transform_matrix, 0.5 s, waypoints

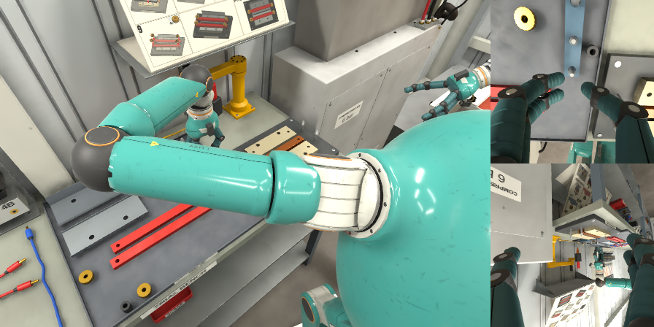R 398 -284 152, 26 79 -56, -95 31 0, 126, tips 0 -75 146, 12 74 147, -12 74 147. L 429 368 92, 0 0 -100, 37 -93 0, 20, tips 0 19 145, 12 -17 146, -12 -18 146. Base. Camera -146 431 683, 64 -20 -74, -29 -96 0
right matrix: -0.174 -0.950 0.259 0.398 -0.528 0.312 0.790 -0.284 -0.831 0.000 -0.556 0.152; gripper: 0.126; thumb: 0.000 -0.075 0.146; index: 0.012 0.074 0.147; middle: -0.012 0.074 0.147
left matrix: 0.928 0.373 -0.004 0.429 0.373 -0.928 -0.002 0.368 -0.004 0.000 -1.000 0.092; gripper: 0.020; thumb: 0.000 0.019 0.145; index: 0.012 -0.017 0.146; middle: -0.012 -0.018 0.146
base: 0.000 0.000 0.000

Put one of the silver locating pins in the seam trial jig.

right matrix: -0.175 -0.950 0.257 0.398 -0.528 0.311 0.790 -0.284 -0.831 0.003 -0.556 0.151
left matrix: 0.928 0.373 0.005 0.430 0.373 -0.928 -0.003 0.365 0.003 0.004 -1.000 0.040; index: 0.012 -0.018 0.146
